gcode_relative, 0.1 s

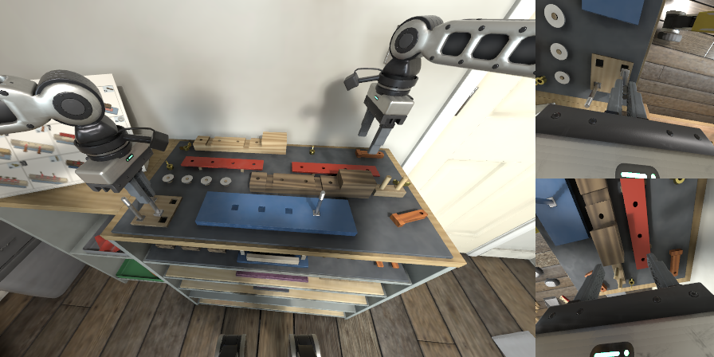R 519 -261 164, 0 0 -100, 100 -7 0, 70. L 375 270 115, 0 0 -100, -100 8 0, 9. Base. Head 0 45. Camera 121 0 421, 71 0 -71, 0 -100 0

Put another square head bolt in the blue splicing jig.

T2 G91 G1 X0.9 Y-22.1 Z5.6 A-0.5 B-0.5 C0.1 S0.0
